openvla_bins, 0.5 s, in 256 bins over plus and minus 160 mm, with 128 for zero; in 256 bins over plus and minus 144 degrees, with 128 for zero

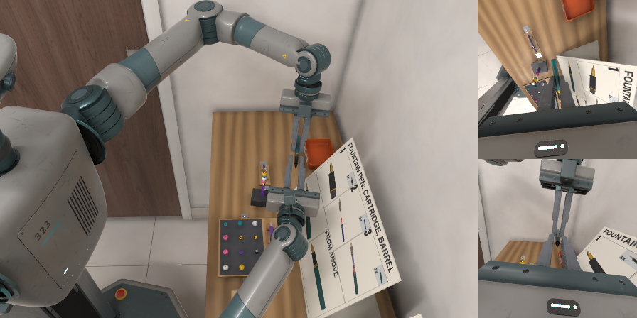R 160 7 1016, 17 -72 67, 99 13 -11, 19. L 169 -36 1047, -4 79 61, 99 13 -11, 11. Base. Camera 978, 1 -68 -74

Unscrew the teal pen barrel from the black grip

128 128 128 127 135 122 1 128 128 128 128 128 128 0 128 128 128
